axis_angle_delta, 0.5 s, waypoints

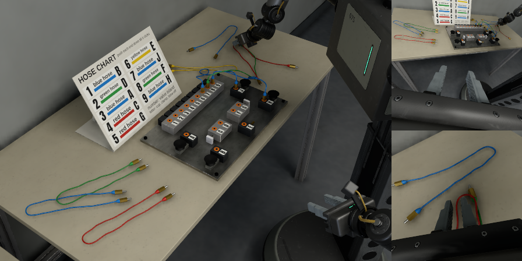R 277 -741 44, 34 -66 -67, -89 -45 0, 18. L 385 436 329, 30 -81 -50, -94 -34 0, 40. Base. Camera 825 1118 1232, -14 -73 -67, -98 18 1

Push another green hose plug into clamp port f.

right position: 0.7 0.0 -2.0; rotation: 0.76 0.47 -0.45 3.2
left position: 0.0 0.0 0.0
base: 0.0 0.0 0.0
